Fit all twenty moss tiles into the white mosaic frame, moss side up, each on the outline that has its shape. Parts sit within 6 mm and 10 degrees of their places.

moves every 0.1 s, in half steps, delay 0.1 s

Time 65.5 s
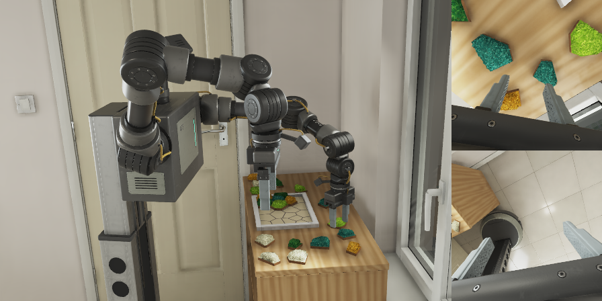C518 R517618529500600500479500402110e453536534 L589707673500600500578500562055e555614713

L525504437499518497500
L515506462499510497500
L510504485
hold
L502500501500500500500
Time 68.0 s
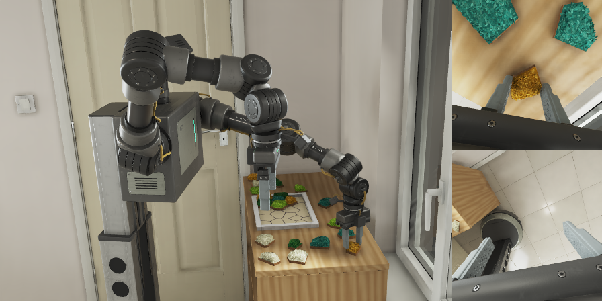C518 R517618529500600500479500402110e453536534 L597719655500600500590500543045e545627683

L498492499
L498482499
L499470502
L498464503500502500500
L489460509500510500500
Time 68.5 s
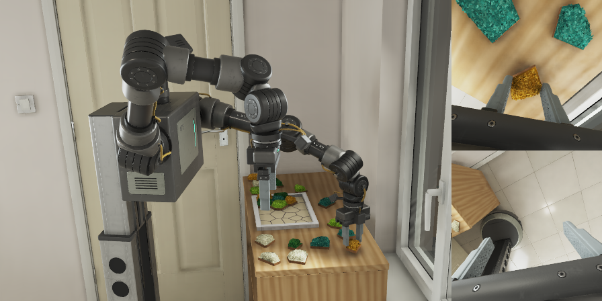C518 R517618529500600500479500402110e453536534 L597716655500600500590500543045e547623685

L476462518500522500500
L459472533500542500500
L444482549499562502500
L429490564499580502500
L418494570501592503500
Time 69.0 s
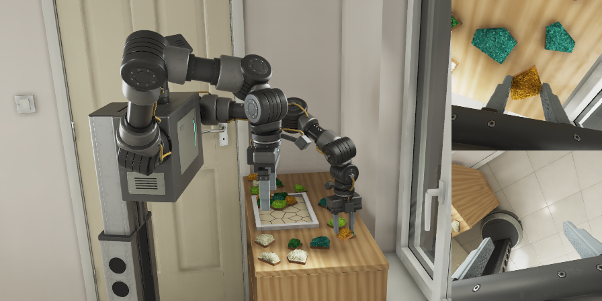C518 R517618529500600500479500402110e453536534 L589708661501600500599499515045e554612705

L408500574501598503500
L404506573501598503500
L404506573502600501500
L408502571500600500500
L407502575501600503500
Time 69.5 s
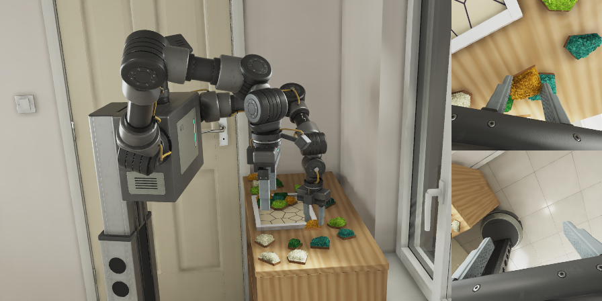C518 R517618529500600500479500402110e453536534 L566707680501600500574499433045e555604730

L407504580501600503500e485504581
L409504579502598501500
L410502575502596501500
Re500502500 L416500569502590501500e479520568
L425500563500578500500e477526568
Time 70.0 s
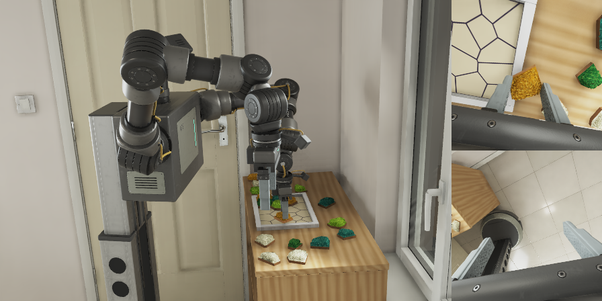C518 R517618529500600500479500402110e453536534 L544708699501600500500500400045e551603750

L443508546500558500500e483526548
L464518529502536501500e493522522
L485516512502516501500
L494506501
hold
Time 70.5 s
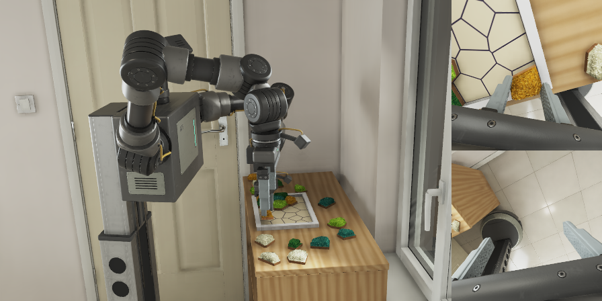C518 R517618529500600500479500402110e453536534 L528710712500600500448500415045e547610760

L500500500
hold
L501504503
L501510503
L501516503
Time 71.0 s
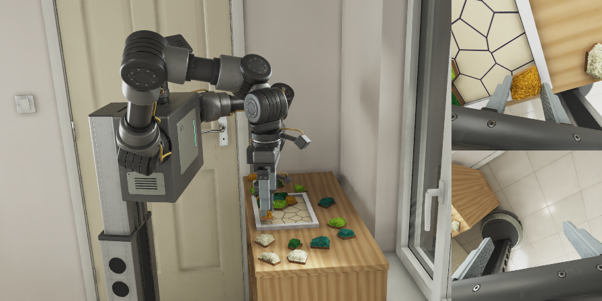C518 R517618529500600500479500402110e453536534 L528711712500600500448500415045e547610760

L499520502
L499522502
L500518500
L498514499
L496512495
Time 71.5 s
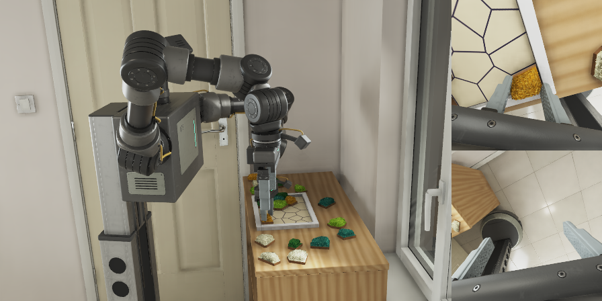C518 R517618529500600500479500402110e453536534 L528716712500600500448500415045e547614760

L496510495
L498508499
hold
hold
L500500500
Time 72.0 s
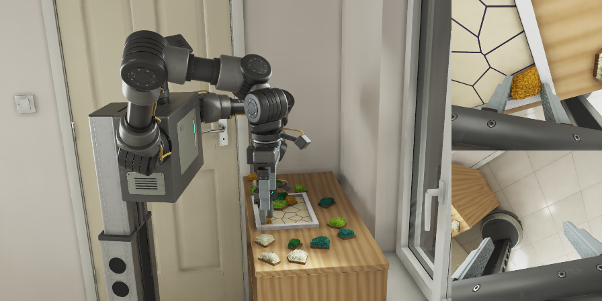C518 R517618529500600500479500402110e453536534 L528718711500600500448500415045e547616760

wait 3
L500500500500500500514
L500500500500500500508
hold
hold
L500498500
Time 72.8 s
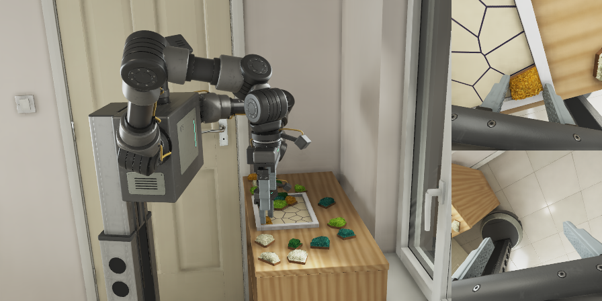C518 R517618529500600500479500402110e453536534 L528718711500600500448500415053e547616760

L497490501
L497480501
L499466502
L499456502
L499460502
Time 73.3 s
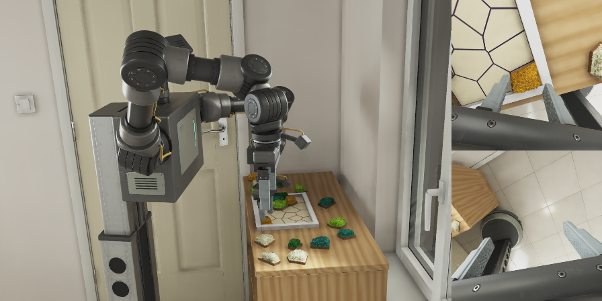C518 R517618529500600500479500402110e453536534 L527712712500600500448500415053e547613760

L500470500
L500484500
hold
hold
hold
B500500507
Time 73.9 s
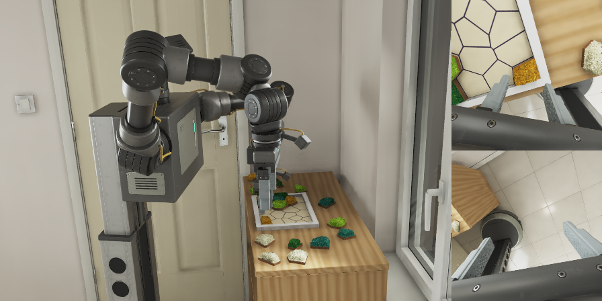C518 R517618529500600500479500402110e453536534 L527707712500600500448500415053e547608761

L500500500 B500500523
B500500540
R504498505 L501502506 B500500549
B500500547
L499500502 B500500533
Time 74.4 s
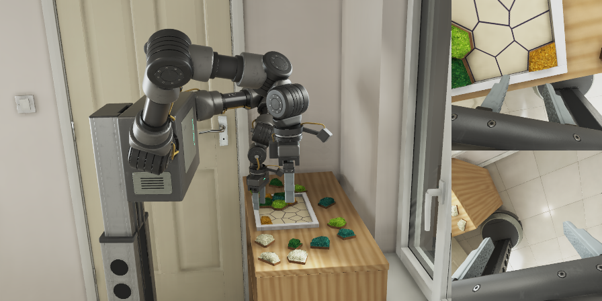C518 R533618541500600500491500400110e466536537 L521707723500600500459500409053e537608772

B500500513
R496502492 L500496493500502500500
hold
hold
hold
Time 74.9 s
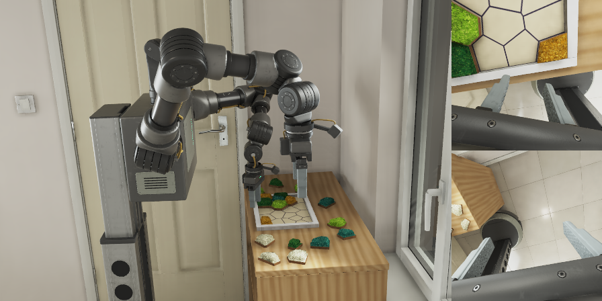C518 R537618544500600500495500400110e473536540 L518707726500600500461500408053e530608778

L499502504
hold
hold
hold
hold
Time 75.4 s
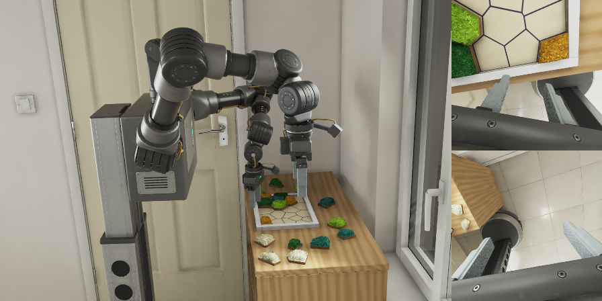C518 R537618545500600500495500400110e473536540 L518707726500600500461500408053e530608778

L500500500500502500520
L505502492500506500500
L517502478500514500500
L537498455500528500500
L556496436500540500500
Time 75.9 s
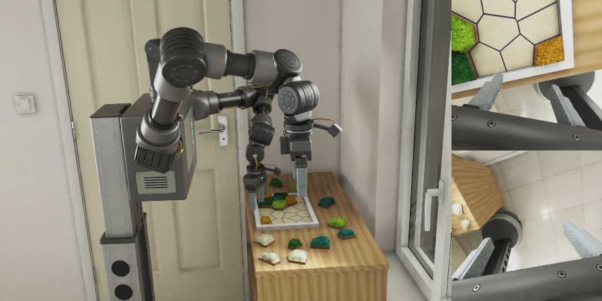C518 R537618545500600500495500400110e473536540 L520708723500600500454500411073e531608776

L569498421500552500500
L578502410500560500500
L582502405500562500500e538490403
L580502404498560499500
L580500404498562499500
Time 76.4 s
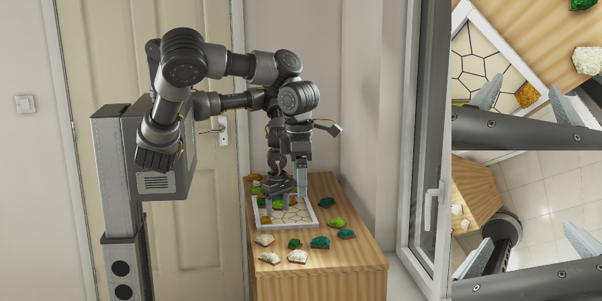C518 R537618545500600500495500400110e473536540 L538708703499600500420500440073e541607755

L580500404500562500500
L584496402501562498500
L584494405499560497500
L575494415498554499500
L565498430498548499500
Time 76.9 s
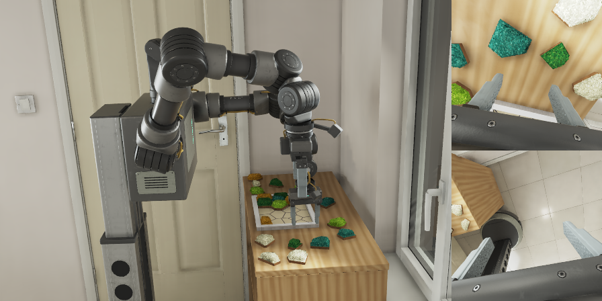C518 R537618545500600500495500400110e473536540 L562707675499600500400500498073e546605727

L546504449499534497500
L527510470499522497500
L512508486
hold
L502500501500500500500
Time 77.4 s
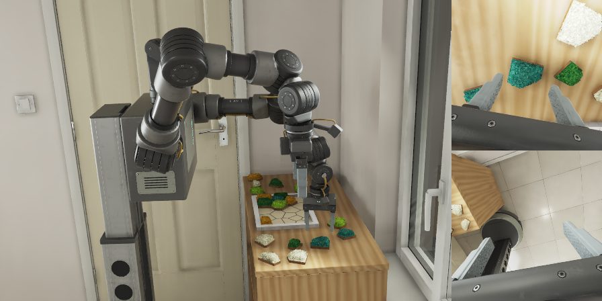C518 R537618545500600500495500400110e473536540 L570708665500600500402500520073e545606711

hold
hold
L497508501
L497518498
L498528496
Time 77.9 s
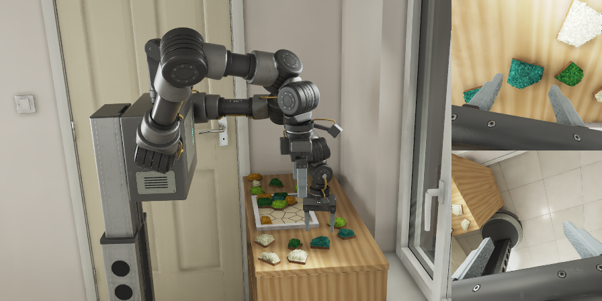C518 R537618545500600500495500400110e473536540 L570709665500600500402500520073e545607711

L501534496500502500500
L499538497
L498536499
L498528499
L499516502
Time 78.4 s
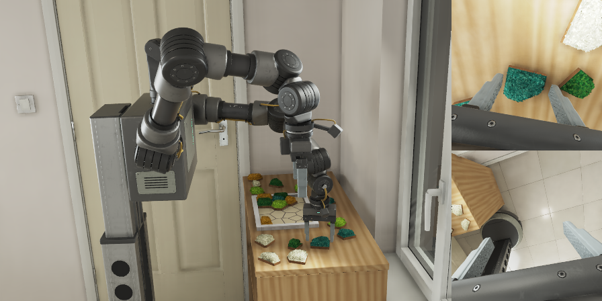C518 R537618545500600500495500400110e473536540 L570718664500600500402500521073e544614708

L499508502
hold
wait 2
L500498500500500500472
hold
hold
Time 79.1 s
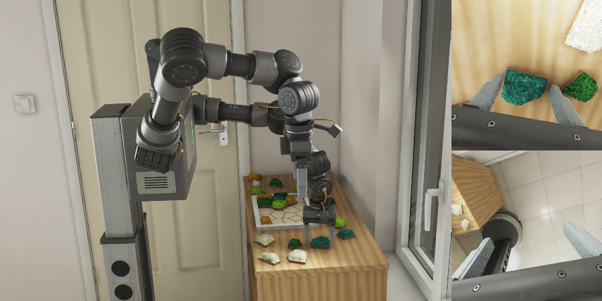C518 R537618545500600500495500400110e473536540 L570720664500600500402500521073e544615708

hold
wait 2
L500496500
L500488500
L500478500
L500470500
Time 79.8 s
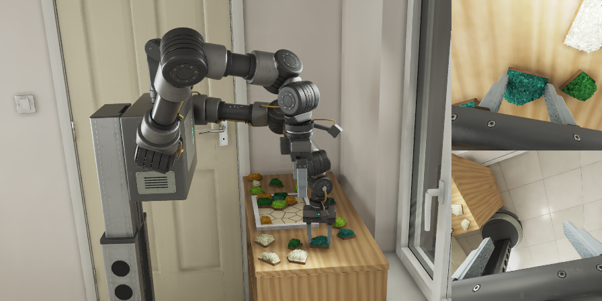C518 R537618545500600500495500400110e473536540 L570719664500600500402500521057e544614708

L500464507500496500500
L500458519500490500500
L497462544500480500500
L499470571500466500500
Re499500502 L497482596499454502500e505480594
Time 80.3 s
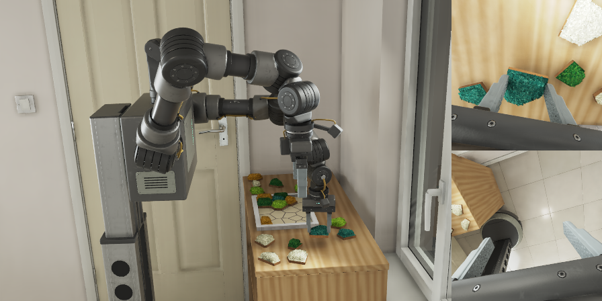C518 R537618544500600500495500400110e473536540 L570710667500600500401500516057e545607715

L496490612499444502500
L496496619500440500500
L492498622502438501500
L490500620502440501500
L491502619500440500500
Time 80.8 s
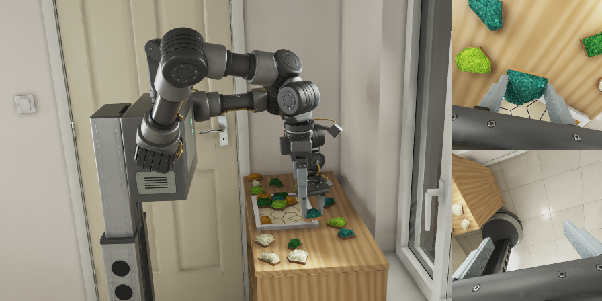C518 R537618545500600500495500400110e473536540 L569707698500600500407500463057e544605744

L492502622500440500500
L492504622500440500500
L495504621500440500500
L497502620500440500500e455498583
L496500622500438500500
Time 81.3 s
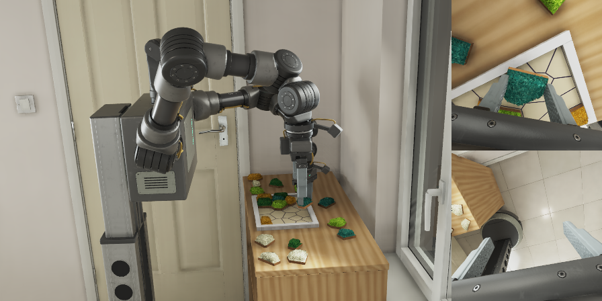C518 R537618545500600500495500400110e473536540 L567707727500600500436500423057e534607771

L494498623502438501500
L493500613502444501500
L497504599500450500500
L500512577500460500500
L500522550500474500500
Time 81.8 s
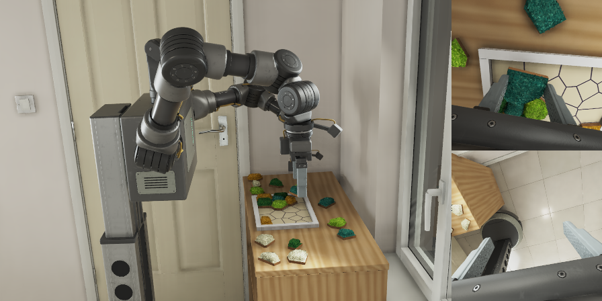C518 R537618545500600500495500400110e473536540 L566708758500600500486500401057e521608789

L501520527501486498500
L501510510501494498500
hold
hold
L503506499
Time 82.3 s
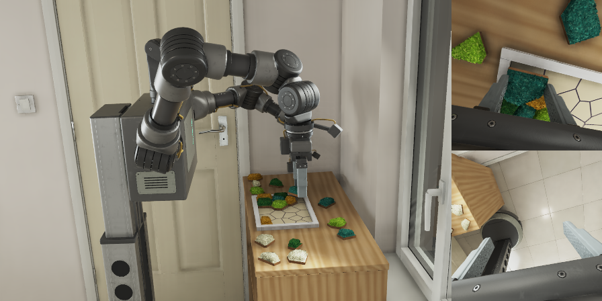C518 R537618545500600500495500400110e473536540 L566711768500600500504500400057e519610791

L504512501
L503518499
L500520500
L500516500
L500512500
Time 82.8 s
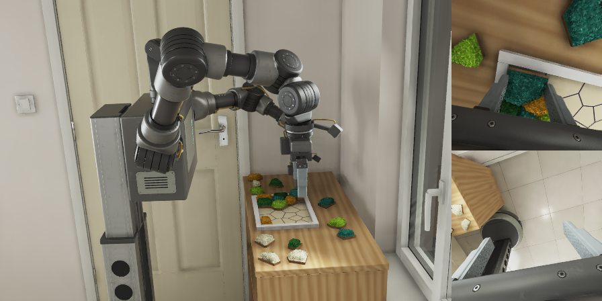C518 R537618545500600500495500400110e473536540 L567715768500600500504500400057e520612790

L500508500
L501506498
hold
hold
L500500500
hold
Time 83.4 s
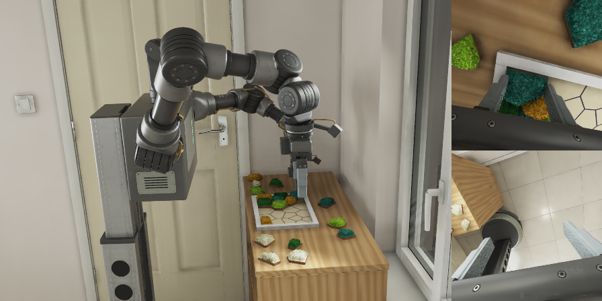C518 R537618545500600500495500400110e473536540 L567717768500600500504500400057e520614790

hold
L501504503
L499508504
L498508503
L497506501
hold
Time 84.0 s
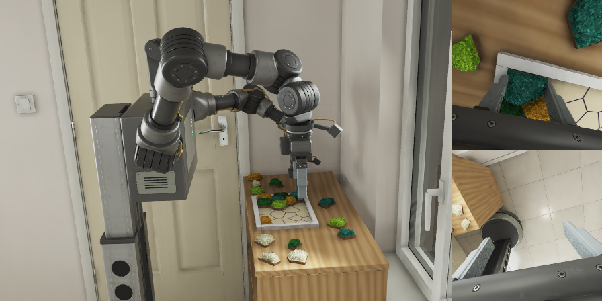C518 R537618545500600500495500400110e473536540 L567718768500600500504500400057e520614790

hold
L500500500
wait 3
L500500500500500500514
L500500500500500500508
hold
hold
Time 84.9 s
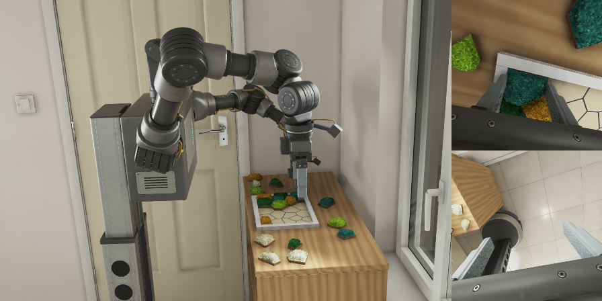C518 R537618545500600500495500400110e473536540 L567718768500600500504500400061e520615790

L500496500
L499490502
L499484502
L501476503
L498468506500502500500
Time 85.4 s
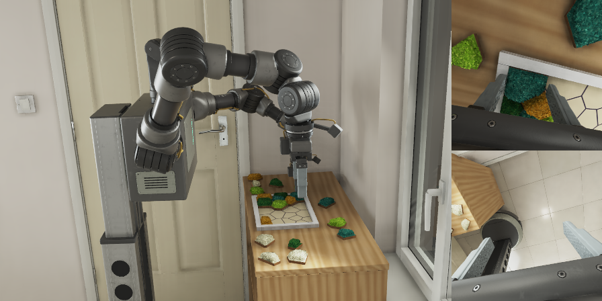C518 R537618545500600500495500400110e473536540 L567716768500600500504500400065e520614790

L490462512500506500500
L476464525500512500500
L459474547500520500500
L443486565500528500500
L426496576499536502500
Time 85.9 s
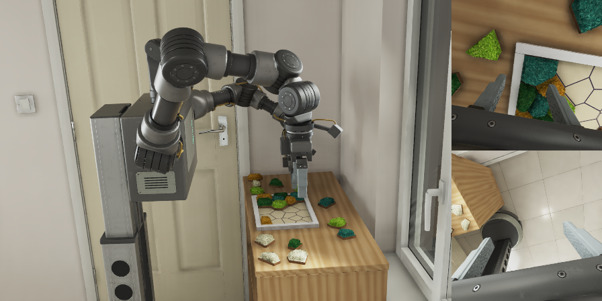C518 R537618545500600500495500400110e473536540 L560708776501600500492500400065e514608797

L418500580499540502500
L413502581500540500500
L415500583500540500500
L417498582502538501500
L421498580502538501500
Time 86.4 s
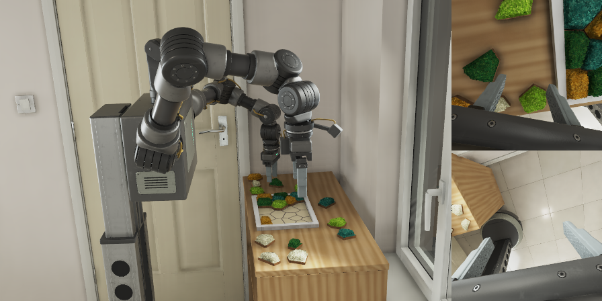C518 R537618545500600500495500400110e473536540 L538708798500600500457500410065e490607812

L430500574500534500500
L444502564500528500500
L463504542500518500500
L480506523500510500500
L492504509502506501500
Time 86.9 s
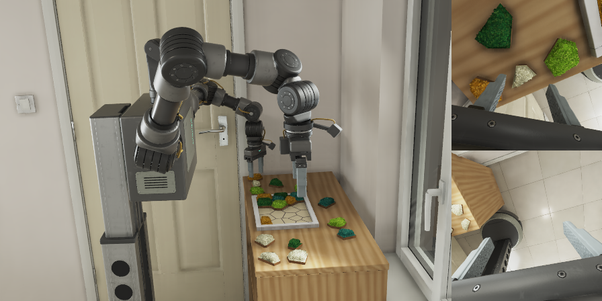C518 R537618545500600500495500400110e473536540 L523708814501600500436500423065e471609818

L499500502502502501500
hold
hold
L502508501500498500482
L503518502
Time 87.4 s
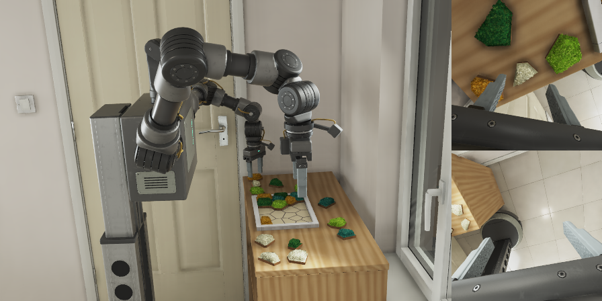C518 R537618545500600500495500400110e473536540 L523709814500600500435500424065e470609818

L503528502500498500500
L501534503500498500500
L501534503
L502530501
L503522499
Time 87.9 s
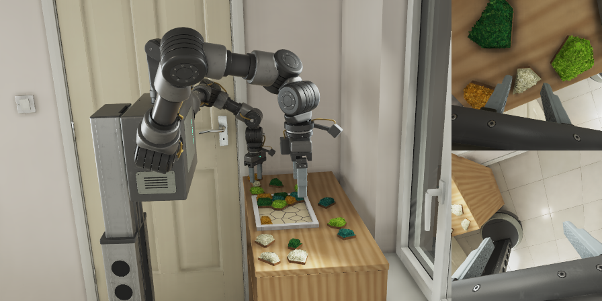C518 R537618545500600500495500400110e473536540 L524716815500600500436500423047e474611818

L501516498
hold
L500502500
hold
hold
L498500499500500500472
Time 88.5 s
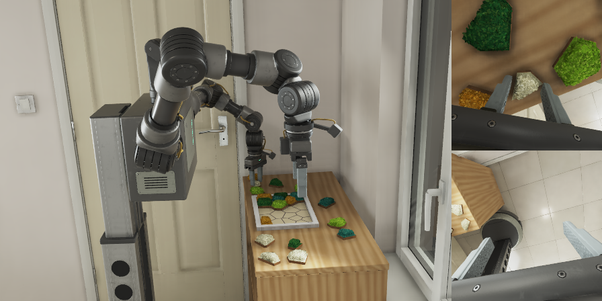C518 R537618545500600500495500400110e473536540 L524719815500600500436500423047e476612817

hold
hold
hold
L500498500
L500490500
L500482500
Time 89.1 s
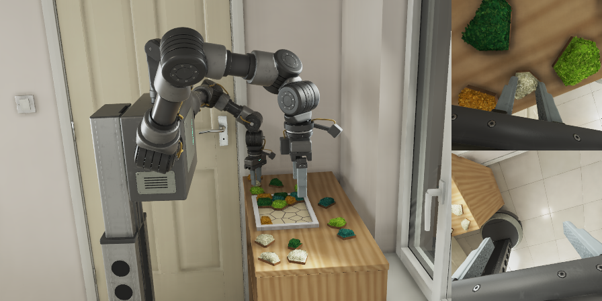C518 R537618545500600500495500400110e473536540 L524720815500600500436500423030e476612817

L498472499
L498466499500498500500
L505464489499490502500
L512464474499476502500
L523470450500454500500
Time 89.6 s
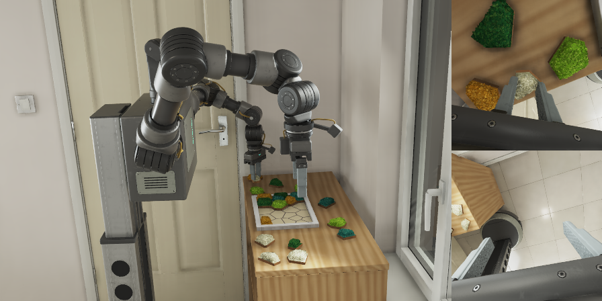C518 R537618545500600500495500400110e473536540 L524712814500600500439500421030e472610818

L530480429500432500500
L542486408500416500500
L552490395500402500500
L555496388499398502500
L551502385499398502500
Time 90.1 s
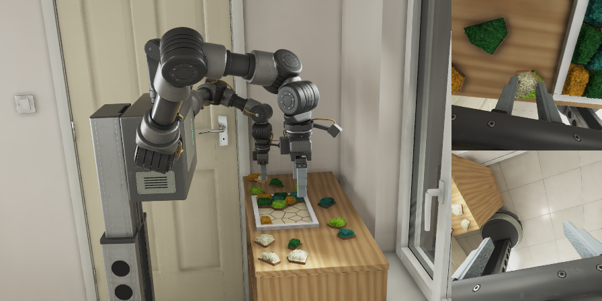C518 R537618545500600500495500400110e473536540 L532707797500600500489500401030e484609815

L548502388500396500500
L547502389500396500500
L547500389500396500500
L550500384498396499500e587512433
L551502385498396499500e584510426
